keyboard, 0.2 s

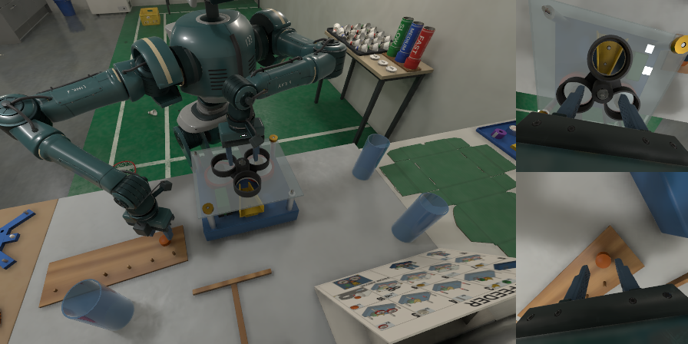R -279 635 307, 0 100 0, 98 0 -19, 46. L -38 483 468, 0 100 0, -97 0 -25, 62. Base. Camera 693, 1 76 65, 100 -1 0

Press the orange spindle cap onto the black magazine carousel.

L> d24 r18 w6 e3
